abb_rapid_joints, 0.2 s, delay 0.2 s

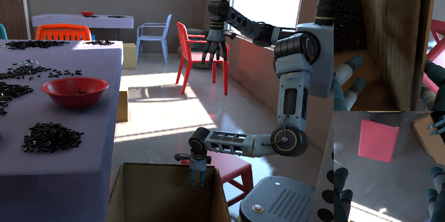R joints 86 2 -63 78 79 -115 -18, 457 38 833, 0 0 -100, 0 100 0, 112, tips 19 -66 131, 19 66 131, -19 66 131, -19 -66 131. L joints -21 23 6 99 -137 69 -63, 346 304 409, 21 -30 -93, 53 -77 36, 73, tips 19 45 131, 19 -45 132, -19 -45 132, -19 42 132. Torso joints 451. Camera -204 1221 1088, 57 -74 -35, -78 -62 3
T_ROB_R: MoveAbsJ [85.8,1.8,-63.3,77.6,79.3,-114.9,-17.6], vmax, fine, tool0;
T_ROB_R: g_MoveTo 111.7;
T_ROB_R: Set_thumb [18.6,-65.8,131.2];
T_ROB_R: Set_index [18.6,65.7,131.2];
T_ROB_R: Set_middle [-18.6,65.7,131.2];
T_ROB_R: Set_ring [-18.6,-65.7,131.2];
T_ROB_L: MoveAbsJ [-21.3,23.2,6.2,99.2,-136.7,68.7,-62.8], vmax, fine, tool0;
T_ROB_L: g_MoveTo 73.1;
T_ROB_L: Set_thumb [18.5,44.5,131.0];
T_ROB_L: Set_index [18.6,-44.8,131.5];
T_ROB_L: Set_middle [-18.6,-44.8,131.5];
T_ROB_L: Set_ring [-18.6,42.5,131.5];
Set_torso [451.4];

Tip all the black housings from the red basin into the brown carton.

T_ROB_R: MoveAbsJ [85.7,1.9,-63.3,77.7,79.3,-114.9,-17.6], vmax, fine, tool0;
T_ROB_L: MoveAbsJ [-25.2,25.1,15.1,112.7,-129.2,76.2,-57.3], vmax, fine, tool0;
T_ROB_L: g_MoveTo 74.2;
T_ROB_L: Set_thumb [18.6,44.9,131.1];
T_ROB_L: Set_index [18.6,-45.1,131.5];
T_ROB_L: Set_middle [-18.6,-45.1,131.5];
T_ROB_L: Set_ring [-18.6,44.9,130.6];
